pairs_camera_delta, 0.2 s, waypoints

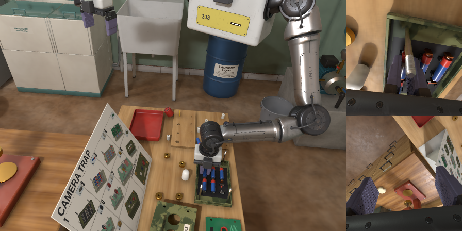R -246 -299 880, -4 78 63, 84 37 -40, 94. L 121 201 985, -4 77 63, 99 10 -7, 13. Base. Camera 803, 4 -78 -63

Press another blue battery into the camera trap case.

R: position x=+0 y=+0 z=+0 | L: position x=+0 y=+6 z=+4 rotation rx=-0.2 ry=+0.0 rz=+0.0 grip=-4 | base forward=+0 left=+0 turn_left=+0.0
